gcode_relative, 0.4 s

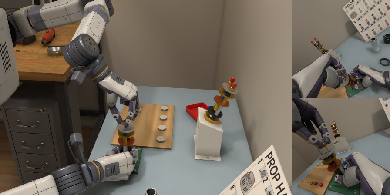R 539 -107 864, 5 93 -36, 99 -1 12, 7, tips 22 31 124, 17 63 125, 6 43 72, -10 40 64, -21 39 58. L 538 -119 983, 2 -1 -100, -100 0 -2, 5, tips 14 -35 124, 24 -55 126, 6 -56 125, -10 -43 56, -22 -42 51. Base. Camera 677 -840 1475, -9 86 -50, 99 11 1

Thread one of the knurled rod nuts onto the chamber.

T1 G91 G1 X0.0 Y0.0 Z0.0 A0.0 B0.0 C0.0 S8.3
T2 G91 G1 X0.2 Y0.8 Z-8.3 A0.0 B0.0 C0.0 S0.0
